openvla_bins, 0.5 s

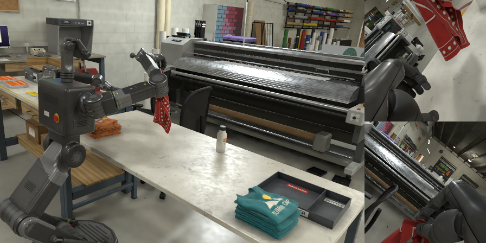R -144 -341 2059, 26 61 75, 43 -77 47, 0, tips 13 37 125, 21 51 126, 3 52 126, -13 47 122, -28 49 109. L -411 -124 2214, 26 90 34, -95 30 -6, 36, tips 15 -21 124, 21 -72 126, 4 -73 125, -12 -73 122, -28 -75 109. Base. Camera 778, 6 -95 -31

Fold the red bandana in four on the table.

128 128 128 128 128 128 0 128 128 128 128 128 128 128 128 128 128 128 128 128 128 128 170 154 110 127 163 123 98 128 128 128 128 128 128 128 128 128 128 128 128 128 128 128 128 128 128
